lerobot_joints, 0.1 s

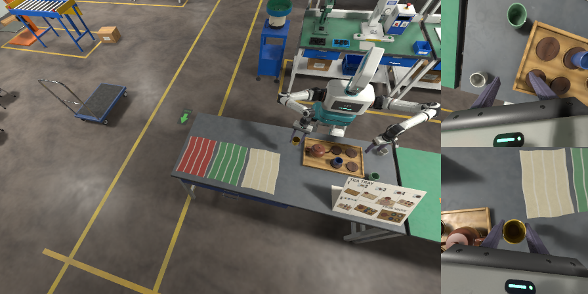R joints 111 58 -85 99 -94 98 -127, 525 -341 966, 36 -10 -93, -24 -97 1, 57. L joints 134 42 -120 101 -59 86 -105, 440 217 925, 1 0 -100, 43 -91 0, 82. Torso joints 207. Base. Camera 1430 -566 2284, -48 -21 -85, -28 96 -8
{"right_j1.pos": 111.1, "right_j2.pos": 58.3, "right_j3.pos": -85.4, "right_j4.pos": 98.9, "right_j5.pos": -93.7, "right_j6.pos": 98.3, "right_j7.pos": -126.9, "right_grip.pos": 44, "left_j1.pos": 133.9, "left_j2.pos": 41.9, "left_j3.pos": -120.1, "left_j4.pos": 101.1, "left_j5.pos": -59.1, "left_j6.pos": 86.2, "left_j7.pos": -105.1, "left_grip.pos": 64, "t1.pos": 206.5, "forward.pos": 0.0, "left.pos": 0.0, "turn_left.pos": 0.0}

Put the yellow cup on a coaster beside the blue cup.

{"right_j1.pos": 110.7, "right_j2.pos": 53.7, "right_j3.pos": -84.7, "right_j4.pos": 99.6, "right_j5.pos": -92.1, "right_j6.pos": 97.3, "right_j7.pos": -126.4, "right_grip.pos": 32, "left_j1.pos": 137.7, "left_j2.pos": 49.6, "left_j3.pos": -122.7, "left_j4.pos": 106.8, "left_j5.pos": -60.8, "left_j6.pos": 88.4, "left_j7.pos": -103.9, "left_grip.pos": 64, "t1.pos": 205.6, "forward.pos": 0.0, "left.pos": 0.0, "turn_left.pos": 0.0}
